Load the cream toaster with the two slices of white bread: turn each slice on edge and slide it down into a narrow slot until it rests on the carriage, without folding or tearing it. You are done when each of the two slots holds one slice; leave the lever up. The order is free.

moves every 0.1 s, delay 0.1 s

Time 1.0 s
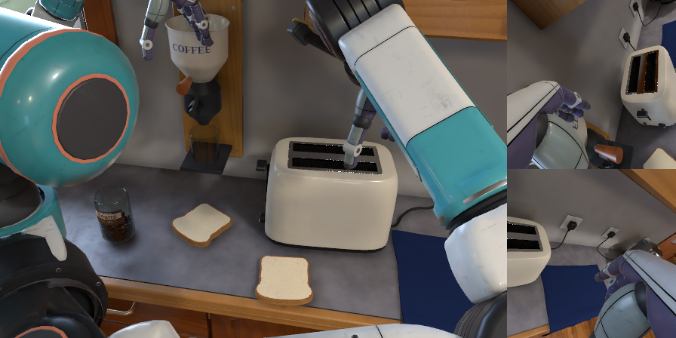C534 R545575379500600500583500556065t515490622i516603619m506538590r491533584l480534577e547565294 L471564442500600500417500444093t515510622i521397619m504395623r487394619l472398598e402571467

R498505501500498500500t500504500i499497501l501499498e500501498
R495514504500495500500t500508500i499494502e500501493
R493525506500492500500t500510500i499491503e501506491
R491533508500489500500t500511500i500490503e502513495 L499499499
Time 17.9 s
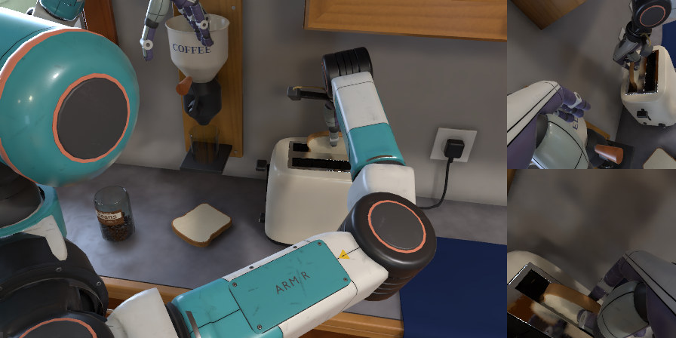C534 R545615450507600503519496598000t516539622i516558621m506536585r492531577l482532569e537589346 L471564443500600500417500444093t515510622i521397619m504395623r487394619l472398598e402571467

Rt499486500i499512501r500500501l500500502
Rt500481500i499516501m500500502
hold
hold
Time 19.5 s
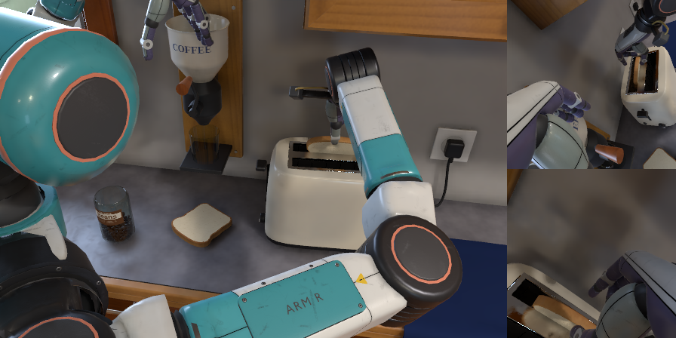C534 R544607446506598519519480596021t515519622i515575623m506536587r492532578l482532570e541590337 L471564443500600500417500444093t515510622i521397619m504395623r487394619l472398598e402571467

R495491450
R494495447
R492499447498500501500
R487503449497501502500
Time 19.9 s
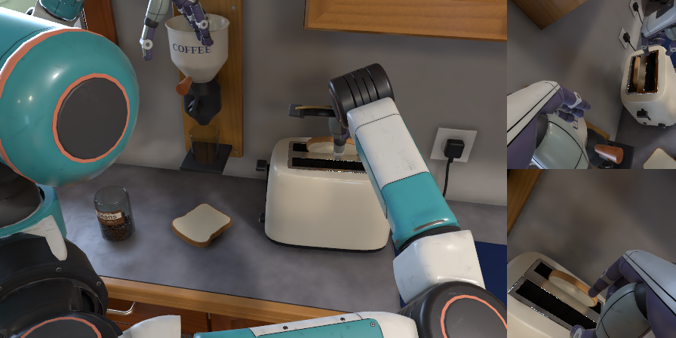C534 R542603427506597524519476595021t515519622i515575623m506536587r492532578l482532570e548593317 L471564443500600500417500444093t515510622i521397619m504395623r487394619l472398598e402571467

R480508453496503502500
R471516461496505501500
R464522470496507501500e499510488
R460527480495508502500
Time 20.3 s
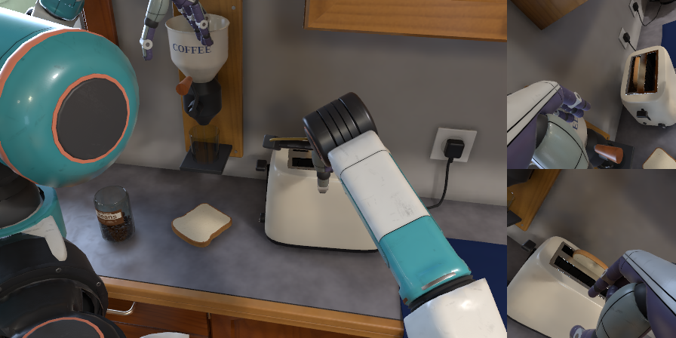C534 R531608406505598519525480595021t515519622i515575623m506536587r492532578l482532570e549594301 L471564442500600500417500444093t515510622i521397619m504395623r487394619l472398598e402571467

R458529488495509503500
R456529494496509502500
R456530499496509502500
R457530507496510502500
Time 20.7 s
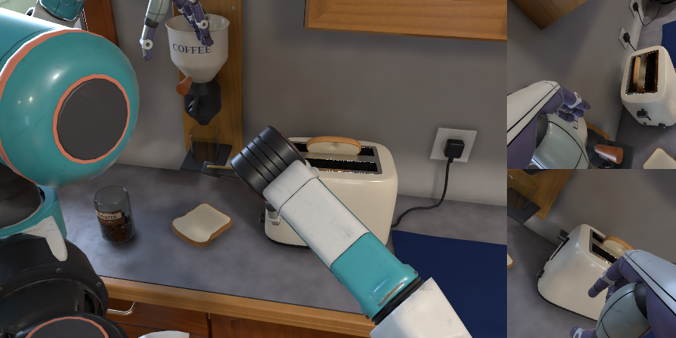C534 R512621401504599513539486591021t515519622i515575623m506536587r492532578l482532570e548600306 L471564442500600500417500444093t515510622i521397619m504395623r487394619l472398598e402571467

R459530515496510502500
R462529523496509501500
R466527530496508501500e479506554
R469525535497508501500e481488551
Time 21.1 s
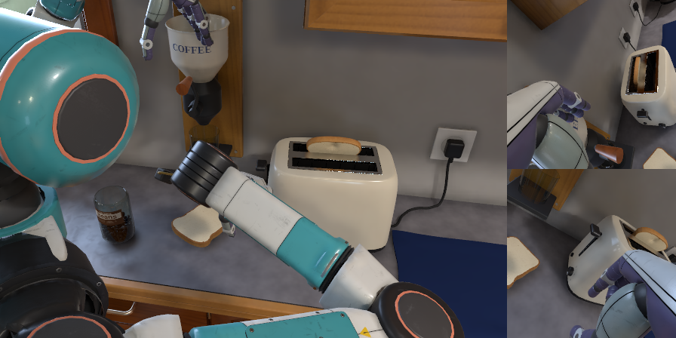C534 R497633407503600508551492586021t515519622i515575623m506536587r492532578l482532570e543607327 L471564443500600500417500444093t515510622i521397619m504395623r487394619l472398598e402571467

R472523538498507501500e478482549
R475521538498507501500e476485544
R477520536498506502500e473495539
R480516531498505501500e474504531
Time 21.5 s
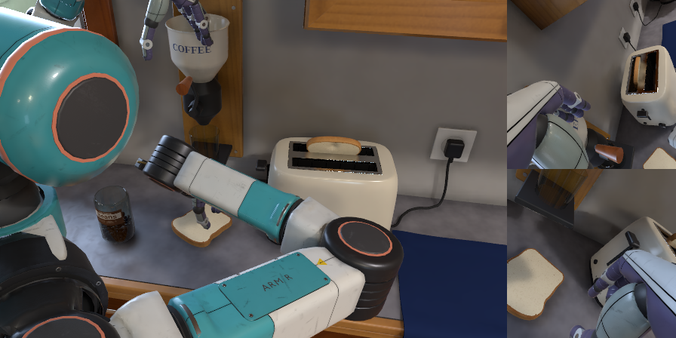C534 R484643424502600503560497580021t515519622i515575623m506536587r492532578l482532570e533601350 L471564443500600500417500444093t515510622i521397619m504395623r487394619l472398598e402571467

R483514525499505501500
R487510519500504501500
R491508514500502501500
R495504508
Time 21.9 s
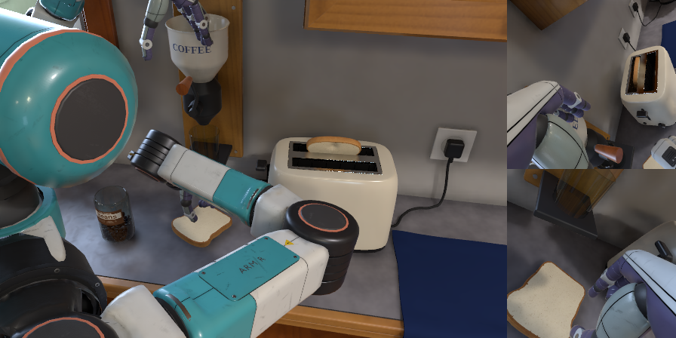C534 R477650435500600500566500575021t515519622i515575623m506536587r492532578l482532570e523603361 L471564442500600500417500444093t515510622i521397619m504395623r487394619l472398598e402571467

R499501502500500500500
R500499500
L500500499
R499501501
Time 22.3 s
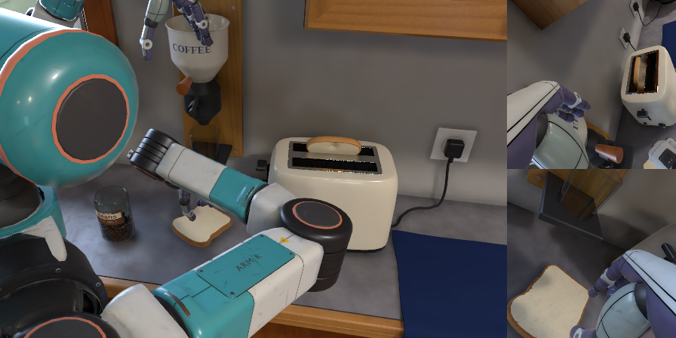C534 R476651437500600500567500574021t515519622i515575623m506536587r492532578l482532570e521604363 L471564443500600500417500444093t515510622i521397619m504395623r487394619l472398598e402571467

R498508505
R496516510
R495521513
R496523512
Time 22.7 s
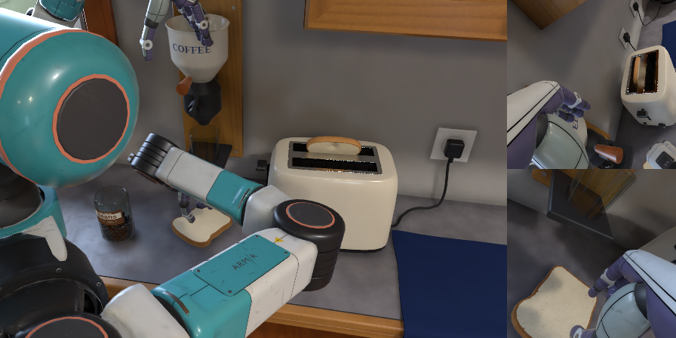C534 R475656441500600500567500574021t515519622i515575623m506536587r492532578l482532570e519605364 L471564443500600500417500444093t515510622i521397619m504395623r487394619l472398598e402571467

R497520507e492512502
R499515502e495517497
R500509500e497516496
R500504499e499512496
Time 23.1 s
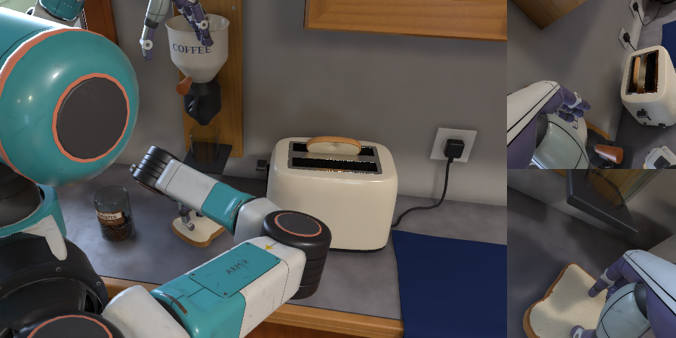C534 R474664444500600500567500574021t515519622i515575623m506536587r492532578l482532570e515611365 L471564442500600500417500444093t515510622i521397619m504395623r487394619l472398598e402571467

R502501497500499500500e502506496
R504500493500498500500i500501500
R508500486500496500500t499499500
R512500479500494500500
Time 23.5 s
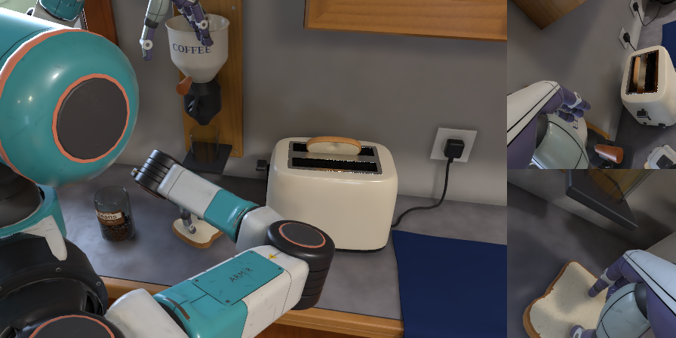C534 R475665442500600500565500576021t516520622i515576623m506536587r492532578l482532570e516614363 L471564443500600500417500444093t515510622i521397619m504395623r487394619l472398598e402571467

R516500472500492500500
R520500466500490500500i499500500e533490469
R523500464500489500500
R524500464500489500500
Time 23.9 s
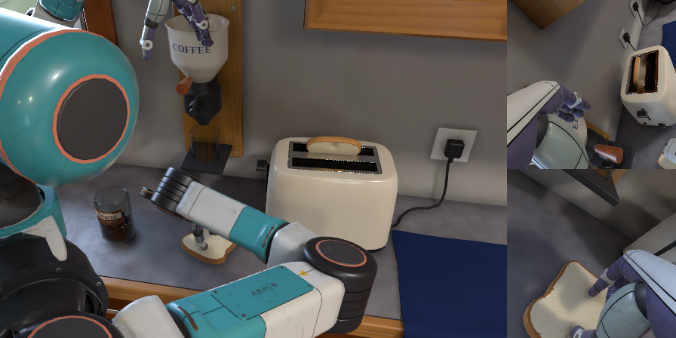C534 R482665431500600500556500583022t515519622i515576623m506536587r492532578l482532570e528612352 L471564443500600500417500444093t515510622i521397619m504395623r487394619l472398598e402571467

R525500465499489500500
R526500465499489500500
R529500467500489500500
R531500468500489500500
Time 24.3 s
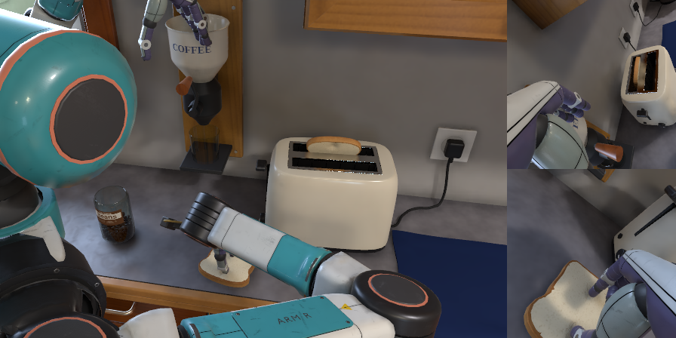C534 R494665413501600500539499592022t515519622i515576623m506536587r492532578l482532570e540607333 L470564442500600500417500444093t515510622i521397619m504395623r487394619l472398598e402571467

R531500469499489500500e515494447
R530500469499490501500e511495446
R527500471500491501500i500499500
R524500475500492500500
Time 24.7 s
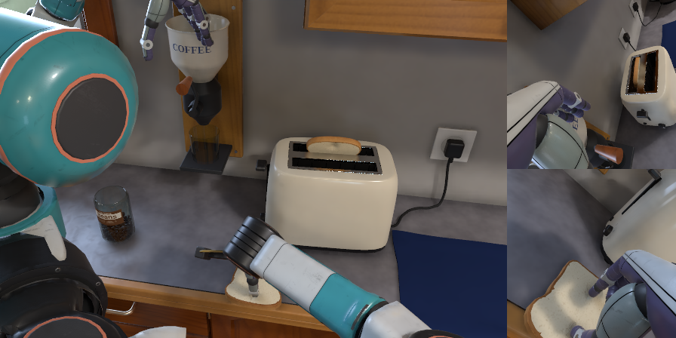C534 R507665399500600500524500597022t515519622i515576623m506536587r492532578l482532570e547603310 L471564442500600500417500444093t515510622i521397619m504395623r487394619l472398598e402571467

R519500480500494500500
R515499485500496500500t499499499
R510500489
R506499492t500499500
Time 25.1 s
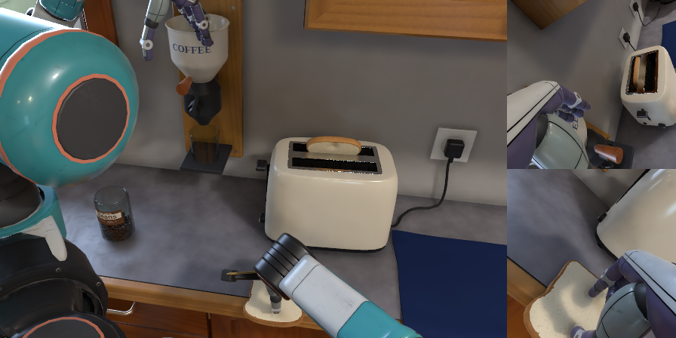C534 R515665391500600501516499599022t515519622i515576623m506536587r492532578l482532570e548599295 L471564442500600500417500444093t515510622i521397619m504395623r487394619l472398598e402571467

R502495493503500499500t500500501
R499492491506500499500
R497495485509500499500
R496499481512500498500
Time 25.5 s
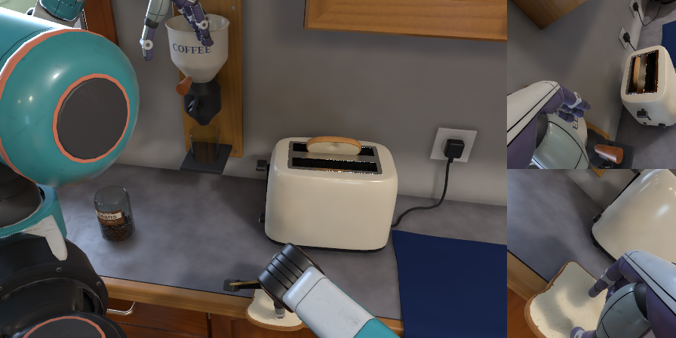C534 R515662387501600507515493599022t514518622i515576623m506536587r492532578l482532570e547599288 L471564443500600500417500444093t515510622i521397619m504395623r487394619l472398598e402571467

R496501481513501498500
R496502484513501499500e482524460
R496502489512500499500e476535462
R496502493509499499500e472541468
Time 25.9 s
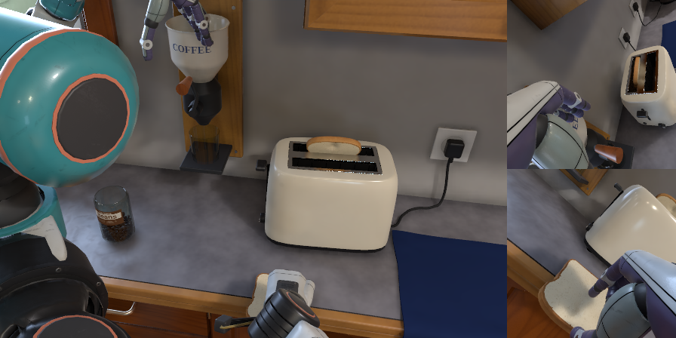C534 R514663380504597526516474595022t515519622i515576623m506536587r492532578l482532570e541606272 L471564443500600500417500444093t515510622i521397619m504395623r487394619l472398598e402571467

R500502495507500499500e469540473
R500502496507500499500e468537477
R500503496507500499500e467534480
R500504496508501499500e464533481
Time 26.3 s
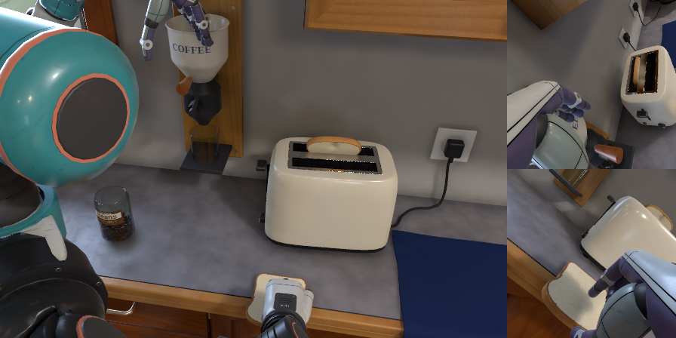C534 R513664379505593536514463592022t515519622i515576623m506536587r492532578l482532570e528623260 L471564442500600500417500444093t515510622i521397619m504395623r487394619l472398598e402571467

R500504496510501498500e458532480
R500505495512501498500e454530480
R500506495515501498500e453525481
R499506495516501497500e456521484
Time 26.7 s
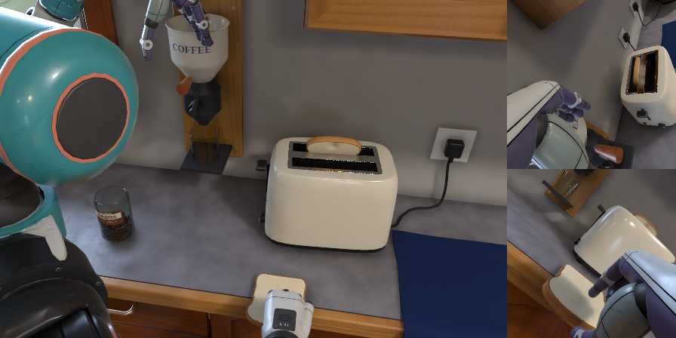C534 R513665378508587548514451586022t515519622i515576623m506536587r492532578l482532570e511636251 L471564442500600500417500444093t515510622i521397619m504395623r487394619l472398598e402571467

R499507496517501497500e461516489
R499507498517501497500e468513493
R499506499517500497500
R499505499517500497500
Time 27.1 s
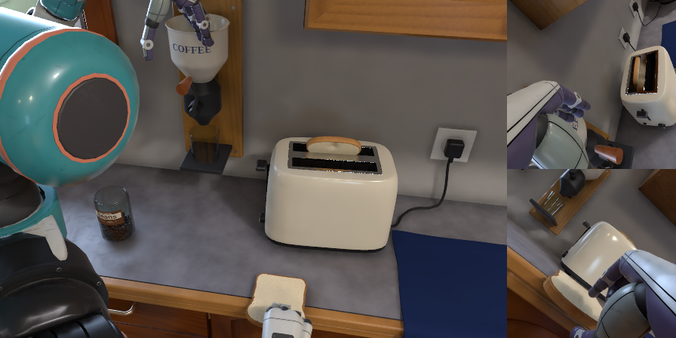C534 R513667377513569571512428568022t515519622i515576623m506536587r492532578l482532570e494644246 L471564442500600500417500444093t515510622i521397619m504395623r487394619l472398598e402571467

R501504503515501498500
R501502507513500499500
R501501509510500499500
R501500510508500499500
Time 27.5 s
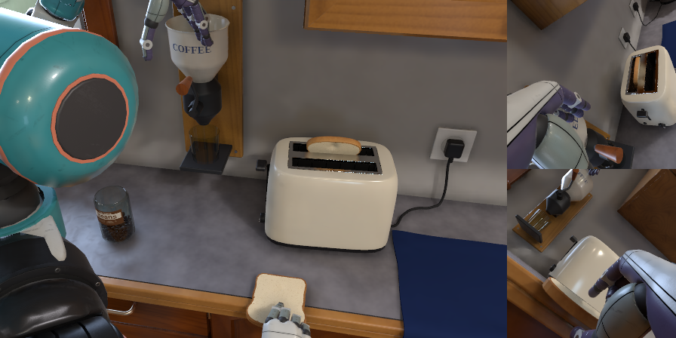C534 R514668379515552584509415551022t515519622i515576623m506536587r492532578l482532570e488648248 L471564443500600500417500444093t515510622i521397619m504395623r487394619l472398598e402571467

R501499507505500499500
R500499503
hold
hold
R497500497
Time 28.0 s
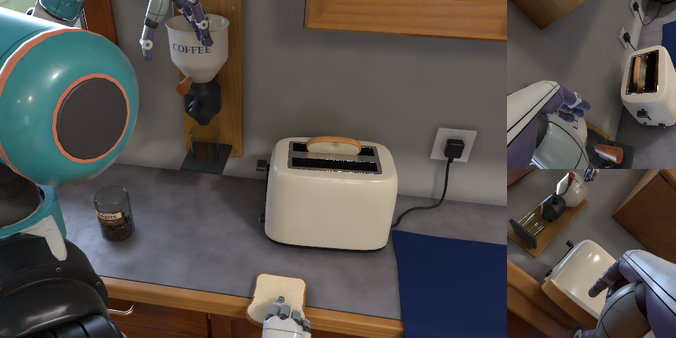C534 R514668381516547587508412546022t515519622i515576623m506536587r492532578l482532570e487651252 L471564443500600500417500444093t515510622i521397619m504395623r487394619l472398598e402571467

R496500495
R497499496
hold
hold
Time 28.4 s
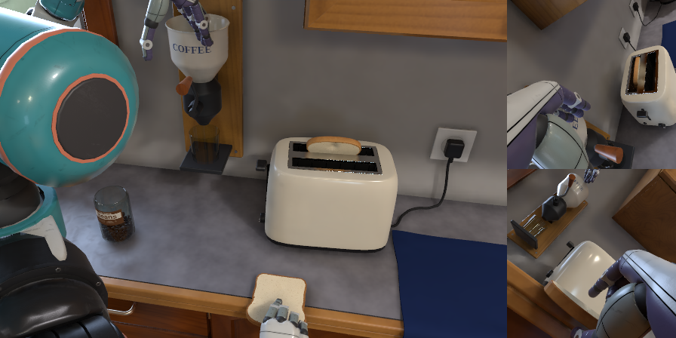C534 R513668380516547587508412546022t515519622i515576623m506536587r492532578l482532570e486651251 L471564442500600500417500444093t515510622i521397619m504395623r487394619l472398598e402571467

R500500500
Rt500502500i500499500
Rt500506500i500495500
Rt500509500i500492500
Rt501511500i501490500
Rt500511500i501489499
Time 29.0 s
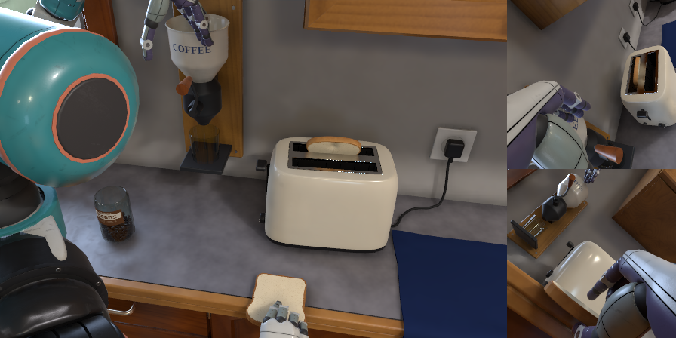C534 R513668380516547587508412546013t515525622i515570623m506536587r492532578l482532570e486651251 L471564442500600500417500444093t515510622i521397619m504395623r487394619l472398598e402571467

Rt500502499i500497500
Rt501506498i501493499m500499497r500499497l501500498
Rt500502500i500498500m500501500r499500500l501501500
Rt500503500i500497499m500501500
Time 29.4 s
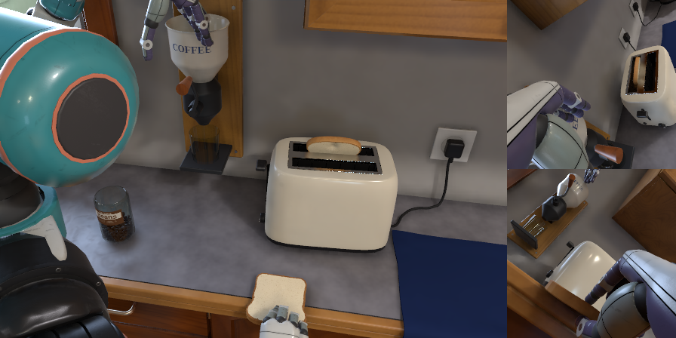C534 R513668380516547587508412546001t515533621i516561622m506536586r492531577l482532569e486651251 L471564442500600500417500444093t515510622i521397619m504395623r487394619l472398598e402571467

Rt500500501r500500501
Rt500503499i501494499m500499499r500500499
Rt500506497i501492498m500498496r500499496l501499496
hold
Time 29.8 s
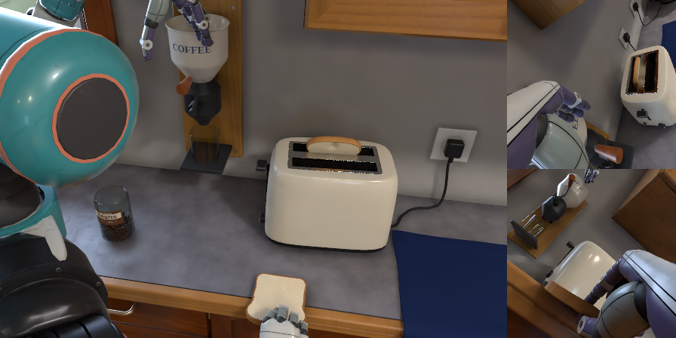C534 R513668380516547587508412546000t515534622i516558621m506536586r491532578l482532570e486651251 L471564442500600500417500444093t515510622i521397619m504395623r487394619l472398598e402571467

Rt501505498i501494498m500498496r500499496l502499496
Rm500498496r500499496l502500496
Rm501499496r500499496l501500496
Rm501499496r500499496l501499496
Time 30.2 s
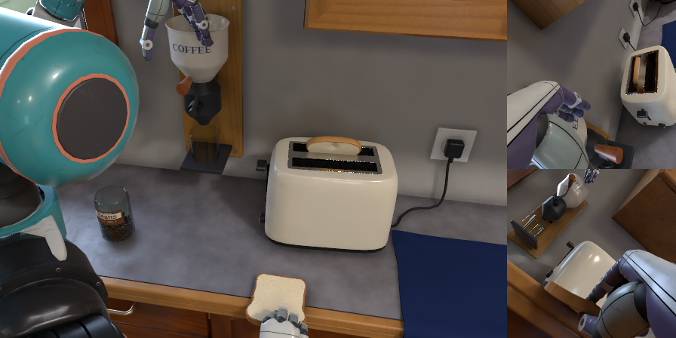C534 R513668380516547587508412546000t516537620i517554620m506534581r491530573l483531564e486651251 L471564442500600500417500444093t515510622i521397619m504395623r487394619l472398598e402571467

Rm500499496r500499496l500500497
R500498500499500500500m500499496r500499496
R500496501498500500500m500499496r500499496l500500498
R500491502495500501500m500500497r500500496
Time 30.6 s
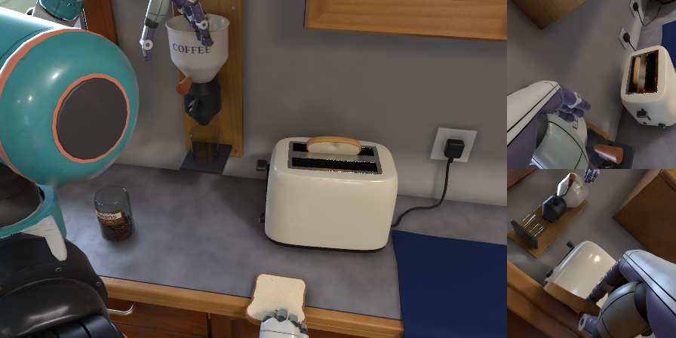C534 R513668380516547587508412547000t516537620i517554620m507533576r491529569l483531560e486651251 L471564442500600500417500444093t515510622i521397619m504395623r487394619l472398598e402571467

R500485504492500501500m500500497
R501478507489500501500
R501473509487500502500m500500499r500501497
R501469510485500503500
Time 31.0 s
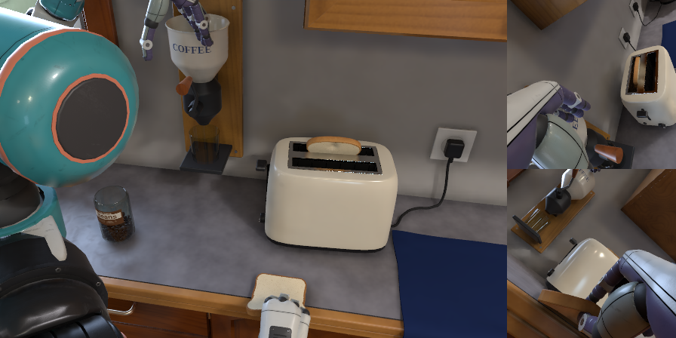C534 R514661383514560579510420559000t516537620i517554620m507532573r492529567l483531558e489649251 L471564442500600500417500444093t515510622i521397619m504395623r487394619l472398598e402571467

R502465512483500503500
R504461514483500503500e539499531
R505459515484500502500e544498541
R507457516485499502500e548492549
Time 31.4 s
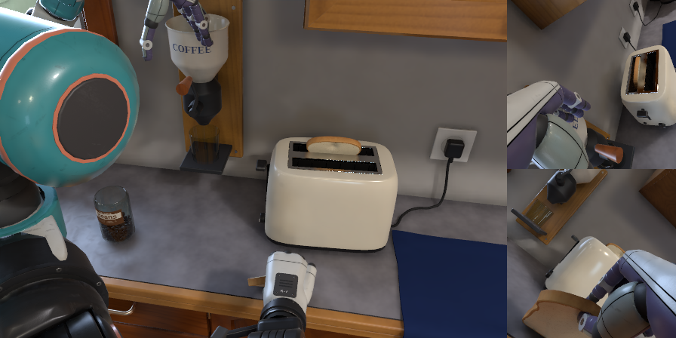C534 R515645388511578562514437576000t516537620i517554620m507532572r492530566l483531558e503649259 L470564442500600500417500444093t515510622i521397619m504395623r487394619l472398598e402571467

R511455517487499502500
R513454518489499501500e550471550 L501500500
R515453519491499501500e549461546
R516452519493499501500
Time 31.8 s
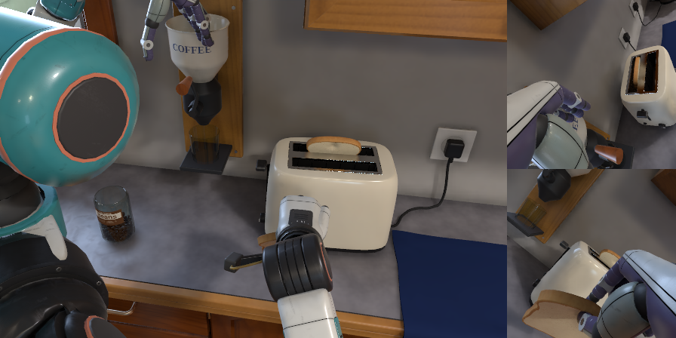C534 R520626395508588547514453587000t516537620i517554620m507532572r492530566l483531558e525641281 L471564442500600500417500444093t515510622i521397619m504395623r487394619l472398598e402571467

R517453519495498501500
R517454520496498501500
R517456522496499500500
R518460525496499500500
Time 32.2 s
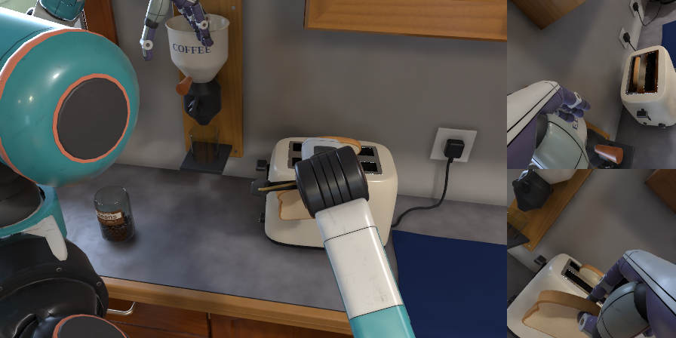C534 R528606404505592539513460591000t516537620i517554620m507532572r492530566l483531558e539625299 L471564442500600500417500444093t515510622i521397619m504395623r487394619l472398598e402571467

R519466529497500500500e508472539
R519476533498501500500e502479537
R518485536498501500500e499483534
R516493535499502500500
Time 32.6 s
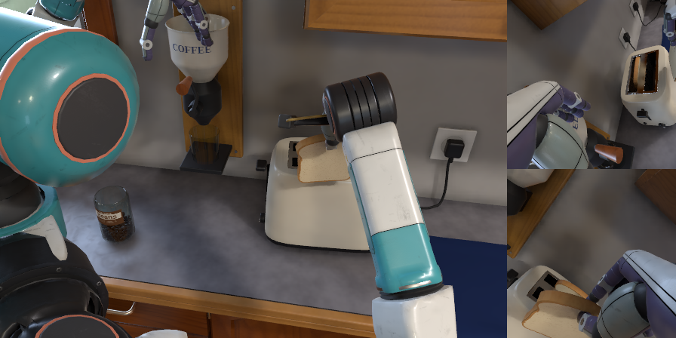C534 R536593417505594534513465593000t516537620i517554620m507532572r492530566l483531558e544612316 L471564442500600500417500444093t515510622i521397619m504395623r487394619l472398598e402571467

R514500532
R512502526501502499500
R508502519501502499500 L499499499
R505502512
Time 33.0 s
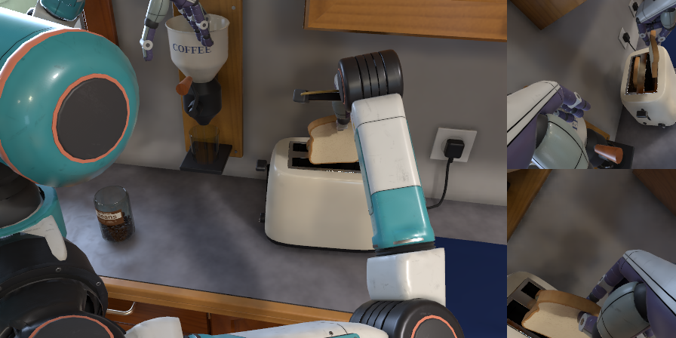C534 R542593429505594533515466593000t516537620i517554620m507532572r492530566l483531558e543607326 L471564442500600500417500444093t515510622i521397619m504395623r487394619l472398598e402571467

R503502507501501500500
R501500503
hold
hold
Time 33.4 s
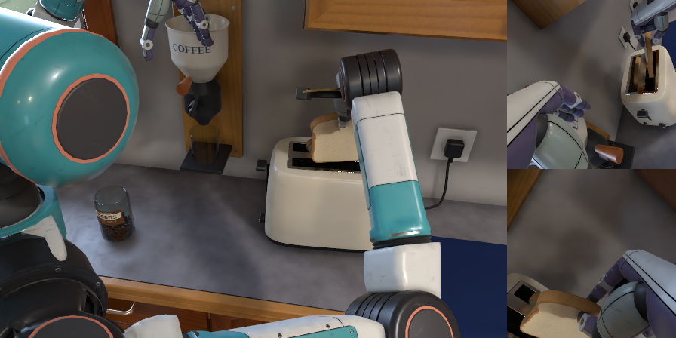C534 R543594432506594534516466593000t516537620i517554620m507532572r492530566l483531558e542607329 L471564443500600500417500444093t515510622i521397619m504395623r487394619l472398598e402571467

hold
hold
hold
hold
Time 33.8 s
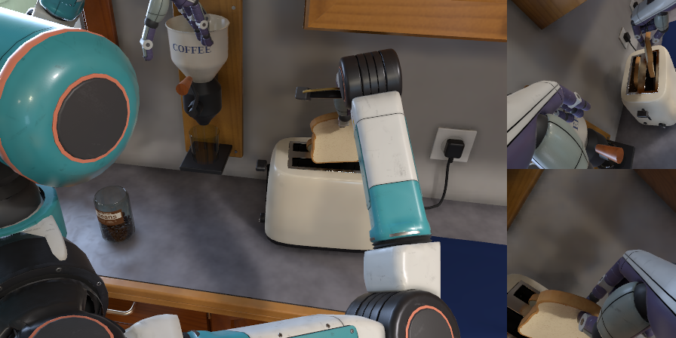C534 R543593433506594534516466593000t516537620i517554620m507532572r492530566l483531558e542607329 L471564443500600500417500444093t515510622i521397619m504395623r487394619l472398598e402571467

hold
R500500499
hold
hold
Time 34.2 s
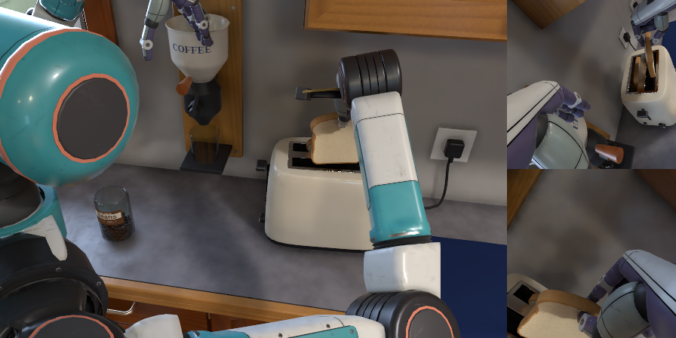C534 R543594433506594534516466593000t516537620i517554620m507532572r492530566l483531558e542607329 L471564443500600500417500444093t515510622i521397619m504395623r487394619l472398598e402571467

hold
hold
hold
hold
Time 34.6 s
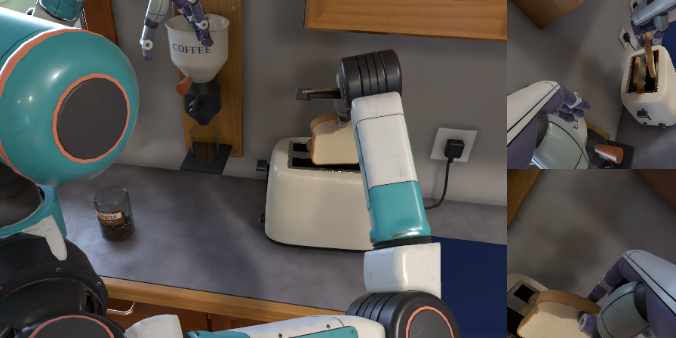C534 R543594432506594534516466593000t516537620i517554620m507532572r492530566l483531558e542607329 L471564443500600500417500444093t515510622i521397619m504395623r487394619l472398598e402571467

hold
hold
hold
hold
